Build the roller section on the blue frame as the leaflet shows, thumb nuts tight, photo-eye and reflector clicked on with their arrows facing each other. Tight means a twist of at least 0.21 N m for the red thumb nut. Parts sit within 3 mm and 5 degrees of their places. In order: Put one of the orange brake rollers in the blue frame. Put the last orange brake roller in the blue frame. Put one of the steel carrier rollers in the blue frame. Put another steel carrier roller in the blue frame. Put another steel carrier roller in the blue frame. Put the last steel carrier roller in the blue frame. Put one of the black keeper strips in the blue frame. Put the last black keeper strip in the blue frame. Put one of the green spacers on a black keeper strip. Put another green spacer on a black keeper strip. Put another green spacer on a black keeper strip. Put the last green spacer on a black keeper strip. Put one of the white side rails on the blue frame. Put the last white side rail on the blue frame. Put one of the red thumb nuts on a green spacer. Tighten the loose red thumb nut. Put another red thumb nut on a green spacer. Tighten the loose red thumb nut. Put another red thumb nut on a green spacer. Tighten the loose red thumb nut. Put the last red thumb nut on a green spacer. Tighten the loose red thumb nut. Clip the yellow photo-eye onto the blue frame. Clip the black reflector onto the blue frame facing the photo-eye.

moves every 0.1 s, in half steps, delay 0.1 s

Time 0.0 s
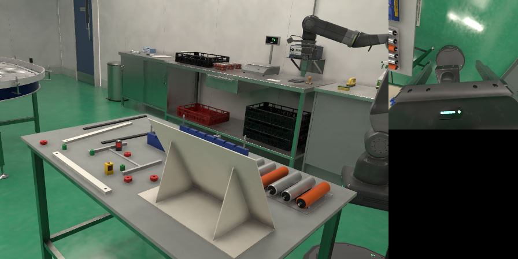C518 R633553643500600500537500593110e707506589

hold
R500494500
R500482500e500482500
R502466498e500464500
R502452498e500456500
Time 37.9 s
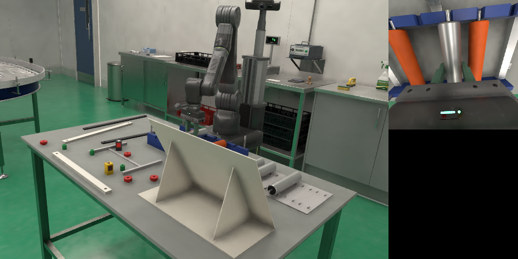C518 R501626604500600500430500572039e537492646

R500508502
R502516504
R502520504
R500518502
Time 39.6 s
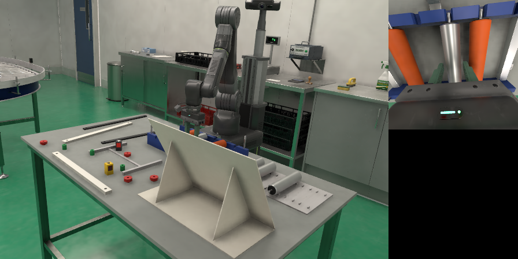C518 R502626604500600500430500572047e536493644

R540462460
R561480439
R575494426
R578498422
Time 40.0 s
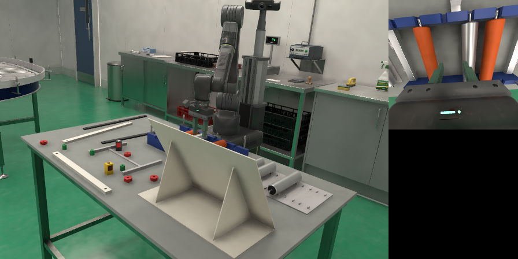C518 R512619594499600500430500572047e542491648

R578500422
R579500424
R578500422
R578500422
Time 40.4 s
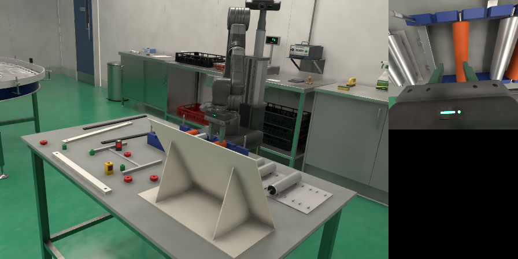C518 R529619577499600500430499572047e548493639

R576500422
R576500422
R578500422
R579500424
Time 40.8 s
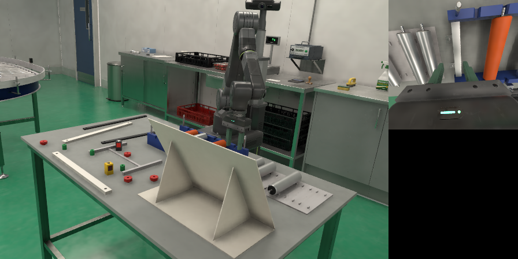C518 R547619560499600500431499572047e554498629

R577500424
R577500424
R577498424
R577498424
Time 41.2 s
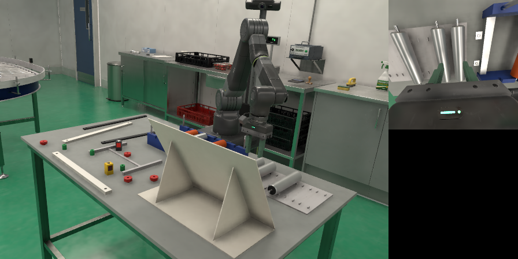C518 R564620543499600500430499572047e562505618

R577498424
R575500424
R569508431
R561518441
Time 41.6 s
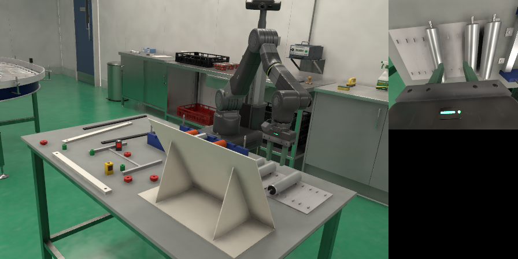C518 R581620526499600500430499572047e571514607

R538526462
R517528483
R504522498
R502512502
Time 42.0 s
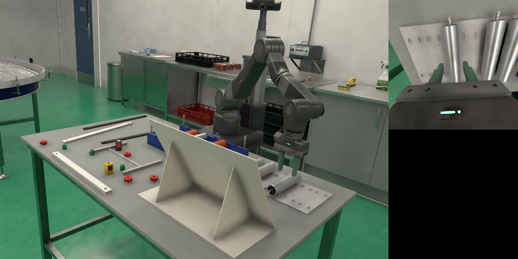C518 R588626518500600500430500572047e577523600

R500504502
hold
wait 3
R498498504
hold
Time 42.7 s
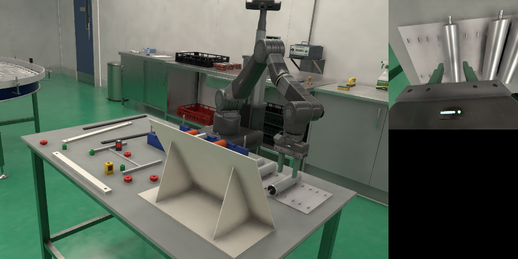C518 R588627518500600500430500572047e577524599

hold
hold
R498512502
R498526502
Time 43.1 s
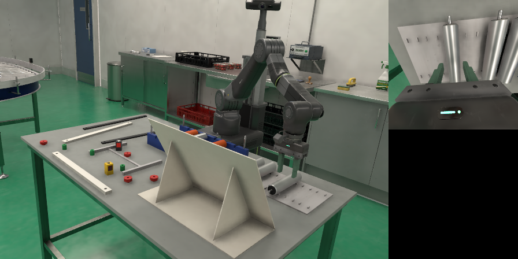C518 R588627518500600500430500572047e577523600

R500538502
R500540502
R500534502
R500522502
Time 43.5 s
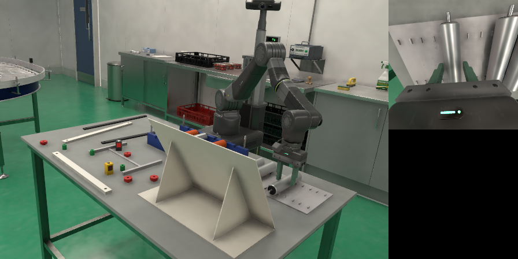C518 R588635519500600500430500572047e578527597

hold
R498502502
R498500502500500500477
hold
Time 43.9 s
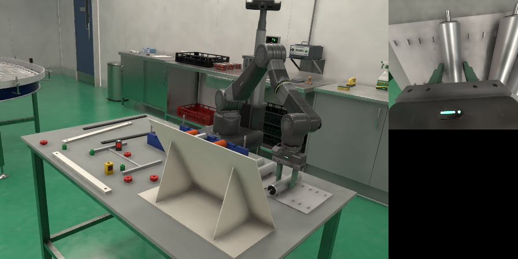C518 R588638519500600500430500572047e578528596

hold
hold
hold
hold
R500478502
